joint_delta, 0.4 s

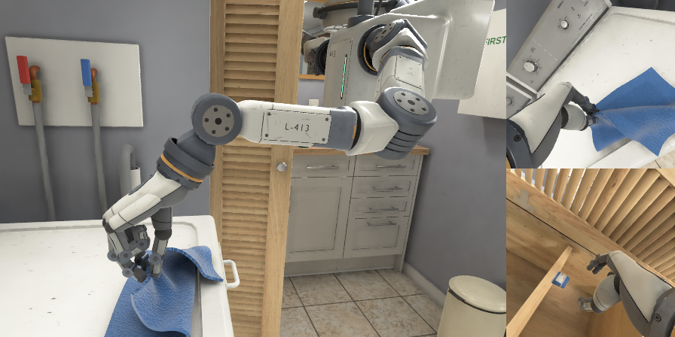R joints -19 121 -48 114 72 69 -75, 399 -345 1170, 99 -3 -12, 3 100 -1, 59, tips 15 10 124, 24 84 126, 6 83 125, -10 40 66, -22 39 59. L joints 38 51 -26 68 56 -61 -8, 533 403 1012, -7 8 -99, -99 9 7, 0, tips 14 -38 126, 24 -50 126, 7 -53 127, -11 -43 56, -22 -42 51. Torso joints 738. Camera 471 789 1256, -19 -95 -26, -98 19 4

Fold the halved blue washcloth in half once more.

R500500500500500500500501t500499500i500500500m500500500r500500500l500500500 L553453481404492494468501t502483494i498507497m499509495r500500500l500500500
